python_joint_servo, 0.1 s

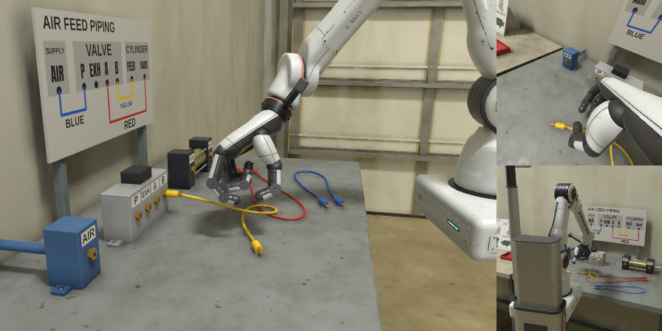R joints 11 13 127 59 31 -73, 565 40 927, -12 37 -92, 99 5 -11, 12, tips 24 43 155, 25 91 157, 9 62 105, -14 57 94, -30 55 85. Torso joints 543. Camera 588 891 1232, -2 -97 -26, -100 2 1
arm.servo_j([0.200, 0.235, 2.222, 1.037, 0.545, -1.269])
arm.gripper.move(0.012)
arm.move_thumb(0.024, 0.043, 0.155)
arm.move_index(0.025, 0.091, 0.157)
arm.move_middle(0.009, 0.062, 0.105)
arm.move_ring(-0.014, 0.057, 0.094)
arm.move_little(-0.030, 0.055, 0.085)
torso.move(0.543)

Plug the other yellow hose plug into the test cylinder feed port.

arm.servo_j([0.201, 0.237, 2.267, 1.212, 0.577, -1.564])
arm.move_thumb(0.025, 0.042, 0.155)
arm.move_index(0.025, 0.090, 0.157)
